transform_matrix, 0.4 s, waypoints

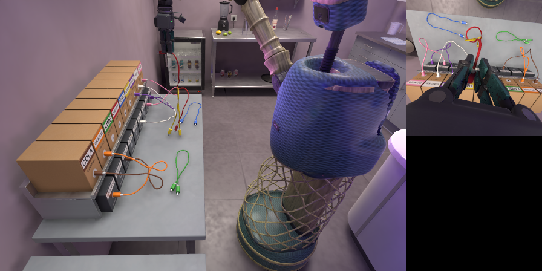R 678 -289 1337, 2 0 -100, 34 94 1, 15. Base. Camera 675 780 1637, -12 -78 -61, -99 15 1
matrix: -0.941 0.337 0.024 0.678 0.337 0.941 0.000 -0.289 -0.023 0.008 -1.000 1.337; gripper: 0.015
base: 0.000 0.000 0.000

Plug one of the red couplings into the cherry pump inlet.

matrix: -0.989 0.140 0.047 0.696 0.140 0.990 -0.004 -0.263 -0.047 0.003 -0.999 1.417; gripper: 0.000
